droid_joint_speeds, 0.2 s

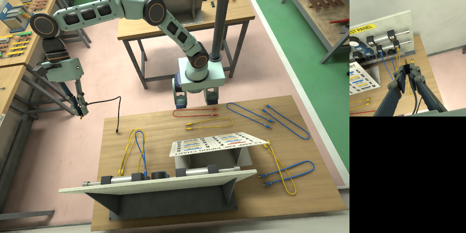R joints 76 27 16 55 23 81 -63, 399 -494 459, 58 -2 -82, 0 -100 2, 13. Torso joints 370. Base. Camera 737 -106 967, -46 -6 -89, 8 99 -11

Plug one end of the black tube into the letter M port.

[-0.12, 0.09, -0.06, 0.38, -0.16, -0.28, -0.11, 1.00, 0.000, 0.000, 0.000, 0.00]
